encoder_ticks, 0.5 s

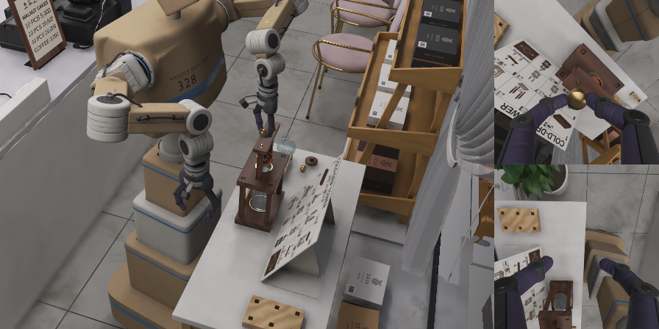R joints 124 54 -124 123 -74 13 -35, 322 -352 382, 0 0 -100, -98 -18 0, 59, tips 0 -39 146, 0 37 147. L joints 118 -8 -105 92 -70 27 158, 329 14 418, -1 1 -100, -84 55 1, 18, tips 0 18 144, 0 -17 145. Torso joints 648. Base. Camera 915 -1233 1483, -34 67 -66, 87 49 5
3455,2658,637,3450,1201,2192,1653,59,0,-39,146,0,37,147,3386,1961,854,3100,1250,2352,3846,18,0,18,144,0,-17,145,648,0,0,2048

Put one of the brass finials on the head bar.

3455,2659,637,3449,1201,2192,1651,60,0,-39,146,0,37,147,3369,1961,848,3107,1257,2330,3853,3,0,-10,129,0,25,118,648,0,0,2048
